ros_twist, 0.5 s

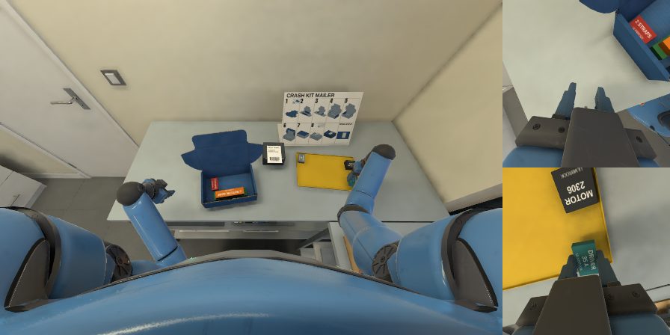R 502 -526 48, 1 -1 -100, -22 -98 0, 39. L 408 369 130, 46 0 -89, -57 -77 -30, 38. Base. Head 0 58. Camera 100 -1 808, 53 0 -85, 0 -100 0

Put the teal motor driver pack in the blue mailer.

right_twist: {linear: {x: -0.032, y: 0.168, z: 0.084}, angular: {x: -0.14, y: -0.30, z: 0.14}}
right_gripper: {position: 0.036}
left_twist: {linear: {x: 0.000, y: 0.000, z: 0.000}, angular: {x: 0.00, y: 0.00, z: 0.00}}
left_gripper: {position: 0.038}
cmd_vel: {linear: {x: 0.000, y: 0.000}, angular: {z: 0.000}}
head: {pan: 0.00, tilt: 0.00}
